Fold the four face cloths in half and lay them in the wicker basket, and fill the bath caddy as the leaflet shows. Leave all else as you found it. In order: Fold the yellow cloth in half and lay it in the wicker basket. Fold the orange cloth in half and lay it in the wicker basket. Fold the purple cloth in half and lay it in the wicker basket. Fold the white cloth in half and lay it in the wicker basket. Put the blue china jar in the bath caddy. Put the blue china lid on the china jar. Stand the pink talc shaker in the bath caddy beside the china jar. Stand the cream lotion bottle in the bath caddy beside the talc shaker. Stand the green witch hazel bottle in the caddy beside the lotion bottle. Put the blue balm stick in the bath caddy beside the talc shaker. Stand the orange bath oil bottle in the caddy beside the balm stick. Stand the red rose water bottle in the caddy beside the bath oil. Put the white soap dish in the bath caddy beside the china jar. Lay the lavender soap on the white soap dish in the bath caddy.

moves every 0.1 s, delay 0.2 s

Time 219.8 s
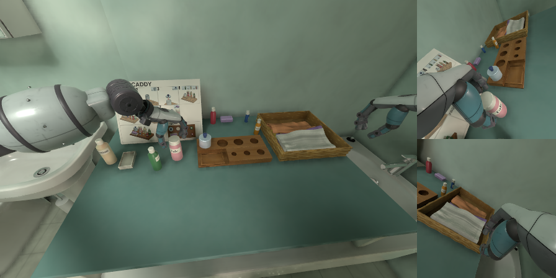C541 R650588360499600505489495599026t522535653i530581654m506582655e677554222 L466608367500600500431500428072t521489653i530396654m506396654e358556278 E494541

Lt500496500i500505500m500504500
Lt500496500i500505500m500504500
Lt500496500i500505500m500504500
Lt500496500i500505500m500504500
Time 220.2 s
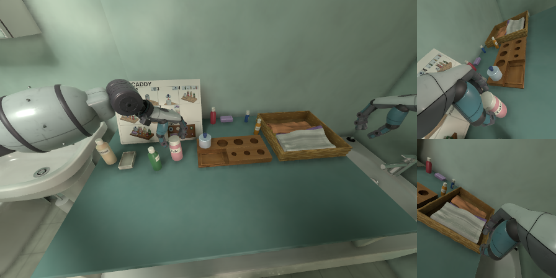C541 R650588360499600505489495599026t522535653i530581654m506582655e677554222 L466608367500600500431500428061t521483653i530402655m506400654e358556278 E494541

Lt500496500i500505500m500504500
Lt500496500i500505500m500504500
Lt500496500i500505500m500504500
Lt500496500i500505500m500504500
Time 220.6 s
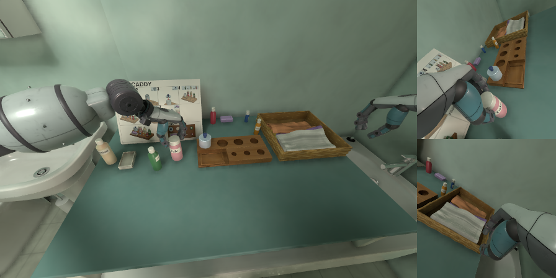C541 R650588360499600505489495599026t522535653i530581654m506582655e677554222 L466608367500600500431500428050t521478653i530409655m506406654e358556278 E494541

Lt500496500i501500500m500504501
Lt500501500i500499500m500504501
Lm500504500
Lm500506500
